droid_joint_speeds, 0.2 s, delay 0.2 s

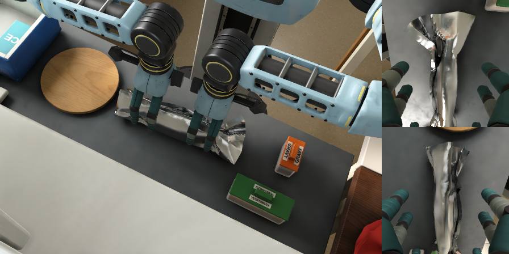R joints 70 32 -78 124 -104 100 84, 339 -58 91, 0 0 -100, -100 -8 0, 95, tips 19 -56 131, 19 56 131, -19 56 131, -19 -56 131. L joints 95 33 -101 127 -92 81 98, 328 62 90, 0 0 -100, 100 8 0, 95, tips 18 56 131, 19 -56 131, -19 -56 131, -19 55 131. Torso joints 656. Base. Camera 721 120 834, -43 -10 -90, -42 90 11

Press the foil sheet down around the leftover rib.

[-0.01, -0.01, -0.01, -0.01, -0.02, -0.01, 0.01, 0.23, 0.000, 0.028, -0.002, 0.000, -0.022, 0.000, 0.000, -0.028, -0.001, 0.000, 0.025, 0.000, 0.00, 0.00, 0.00, -0.02, 0.00, 0.00, -0.02, 0.23, 0.000, -0.026, 0.000, 0.000, 0.022, 0.000, 0.000, 0.027, -0.001, 0.000, -0.027, 0.000, 0.000, 0.000, 0.000, 0.00]
